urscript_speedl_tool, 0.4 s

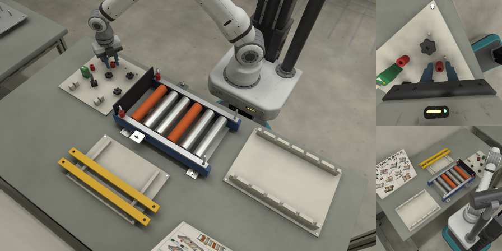R -316 877 890, 0 100 0, 88 0 48, 32. Base. Camera 1722, 2 84 55, 100 -2 0

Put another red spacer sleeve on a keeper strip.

speedl(in_tool([0.000, 0.000, 0.001, 0.00, 0.00, -0.01]), a=5)
rq_move(232)
set_base([0.000, 0.000, 0.000])
